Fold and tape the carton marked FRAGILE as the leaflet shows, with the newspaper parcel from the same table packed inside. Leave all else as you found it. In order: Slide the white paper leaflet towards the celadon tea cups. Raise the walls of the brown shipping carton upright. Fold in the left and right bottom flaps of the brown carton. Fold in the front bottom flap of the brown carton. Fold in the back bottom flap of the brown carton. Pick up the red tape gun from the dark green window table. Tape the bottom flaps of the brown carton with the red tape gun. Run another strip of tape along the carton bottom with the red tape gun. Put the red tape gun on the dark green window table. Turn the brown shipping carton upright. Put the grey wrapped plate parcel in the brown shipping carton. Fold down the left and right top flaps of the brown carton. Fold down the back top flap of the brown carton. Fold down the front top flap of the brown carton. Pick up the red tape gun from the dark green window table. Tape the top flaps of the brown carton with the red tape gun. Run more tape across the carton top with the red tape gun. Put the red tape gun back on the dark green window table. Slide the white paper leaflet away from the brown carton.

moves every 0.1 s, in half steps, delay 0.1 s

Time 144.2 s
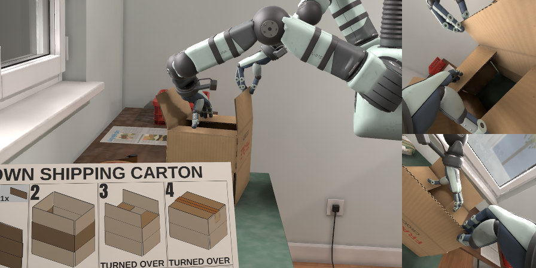C513 R534561673493600502404493526001t512528604i517540604m503543604r489542603e596481713 L503583656514599500472504404081t511531589i518390589m501389591r490389587e542512604

R483506510498494498500t506537477m501491495r502491495 Lt503499501
R474510515497496494500t506536477i497479487m502490495r502489494 Lm503501501
R468514514497498490500 Lm502501501
R466520512496500485500r502490495 Lt503499501
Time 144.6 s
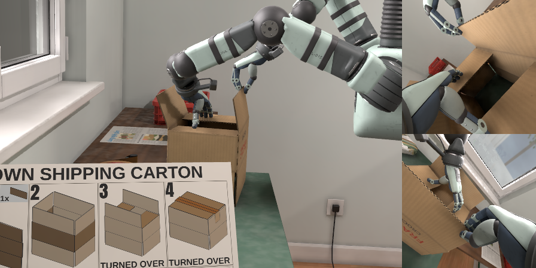C513 R529562675497600501403497523000t512531603i518540604m502542604r489543603e593483716 L504584656514599500472504404081t513531588i518390589m503389590r490389587e542512604

R466528514496502485500r503489495e458530497
R478526513497502490500 Lm502503501
R493518509 Lm502503502
hold
